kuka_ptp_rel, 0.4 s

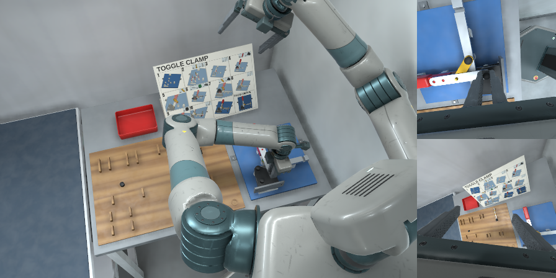R joints 84 -10 -49 70 62 -97 72, 681 221 558, 23 43 -87, -2 -89 -45, 128. L joints 59 23 -95 102 58 -81 15, 489 53 77, 0 0 -100, -93 -37 0, 17. Torso joints 931. Camera -100 211 1292, 50 8 -86, 13 -99 -1

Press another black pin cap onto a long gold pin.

R: PTP_REL {A1 0.06, A2 -0.06, A3 0.02, A4 -0.52, A5 0.02, A6 0.16, A7 -0.34}
L: PTP_REL {A1 -0.01, A2 -0.08, A3 0.11, A4 -0.30, A5 0.15, A6 0.03, A7 -0.26}
L: GRIP(0.0)
